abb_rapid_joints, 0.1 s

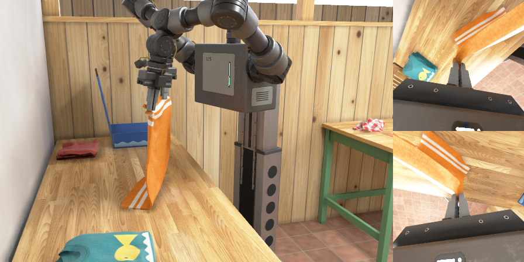R joints 133 11 -105 133 -58 25 29, 352 -81 371, 5 -1 -100, 9 -100 1, 5. L joints 123 20 -108 108 -69 19 -87, 518 120 372, 14 -9 -99, -99 -9 -14, 4. Torso joints 811. Base. Camera 1099 1218 590, -56 -79 -24, -82 57 0
T_ROB_R: MoveAbsJ [133.4,11.2,-104.5,133.3,-58.1,24.9,28.9], vmax, fine, tool0;
T_ROB_R: g_MoveTo 5.0;
T_ROB_L: MoveAbsJ [122.8,20.4,-108.1,107.9,-68.8,19.2,-86.7], vmax, fine, tool0;
T_ROB_L: g_MoveTo 3.6;
Set_torso [811.3];
Set_base [0.0,0.0,0.0];

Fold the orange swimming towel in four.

T_ROB_R: MoveAbsJ [132.2,9.1,-103.9,134.6,-57.3,22.9,32.3], vmax, fine, tool0;
T_ROB_R: g_MoveTo 2.9;
T_ROB_L: MoveAbsJ [122.0,21.7,-108.2,110.8,-68.7,18.1,-85.4], vmax, fine, tool0;
T_ROB_L: g_MoveTo 0.0;
